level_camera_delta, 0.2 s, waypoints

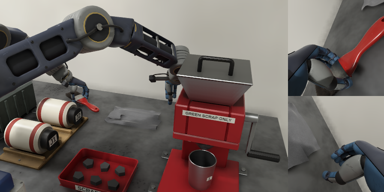R 101 460 892, 1 100 0, -1 0 100, 32, tips 12 17 104, 18 61 105, 4 62 105, -10 62 102. L -286 557 1079, 0 100 0, -74 0 -67, 45, tips 13 -8 105, 17 -66 106, 3 -66 105, -11 -66 102. Camera 580, 0 45 89, 100 -1 0

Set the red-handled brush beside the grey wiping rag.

R500500500t500500500i500500500m500500500r500500500 L505473498501499499485t501469493i499519497m501510498r500504499
